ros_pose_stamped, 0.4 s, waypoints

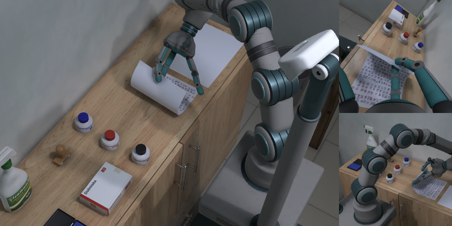R 494 -111 933, 3 83 -56, 100 -4 0, 93, tips 0 -148 149, 8 4 178, -10 5 179. Camera -168 1001 2431, 30 -53 -79, -85 -53 4
pose: {position: {x: 0.4938, y: -0.1114, z: 0.9334}, orientation: {x: -0.636, y: -0.613, z: -0.338, w: 0.325}}
gripper: {position: 0.0927}
thumb: {thumb_x: 0.0000, thumb_y: -0.1484, thumb_z: 0.1494}
index: {index_x: 0.0083, index_y: 0.0037, index_z: 0.1782}
middle: {middle_x: -0.0099, middle_y: 0.0046, middle_z: 0.1785}

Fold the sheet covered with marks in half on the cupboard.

pose: {position: {x: 0.4906, y: -0.1767, z: 0.8854}, orientation: {x: -0.605, y: -0.582, z: -0.390, w: 0.378}}
gripper: {position: 0.0897}
thumb: {thumb_x: 0.0000, thumb_y: -0.1488, thumb_z: 0.1490}
index: {index_x: 0.0066, index_y: 0.0036, index_z: 0.1775}
middle: {middle_x: -0.0069, middle_y: 0.0038, middle_z: 0.1771}
